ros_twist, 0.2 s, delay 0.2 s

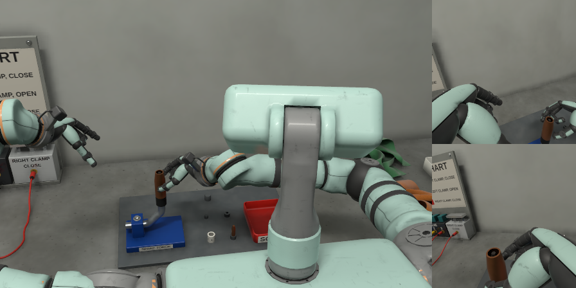R 504 151 175, 6 79 -61, 100 -7 0, 22, tips 13 16 104, 13 64 105, 5 37 63. L 465 286 301, -1 -67 -74, -100 1 1, 61, tips 13 11 103, 13 -89 104, 5 -37 62. Base. Camera -357 172 805, 84 -14 -52, -16 -99 1

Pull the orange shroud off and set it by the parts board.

right_twist: {linear: {x: 0.002, y: 0.004, z: -0.004}, angular: {x: 0.00, y: 0.00, z: 0.00}}
right_gripper: {position: 0.014}
right_thumb: {thumb_x: 0.000, thumb_y: 0.006, thumb_z: 0.000}
right_index: {index_x: 0.000, index_y: -0.011, index_z: 0.000}
right_middle: {middle_x: 0.000, middle_y: 0.000, middle_z: 0.000}
left_twist: {linear: {x: 0.000, y: 0.000, z: 0.000}, angular: {x: 0.00, y: 0.00, z: 0.00}}
left_gripper: {position: 0.061}
left_thumb: {thumb_x: 0.000, thumb_y: 0.000, thumb_z: 0.000}
left_index: {index_x: 0.000, index_y: 0.000, index_z: 0.000}
left_middle: {middle_x: 0.000, middle_y: 0.000, middle_z: 0.000}
cmd_vel: {linear: {x: 0.000, y: 0.000}, angular: {z: 0.00}}
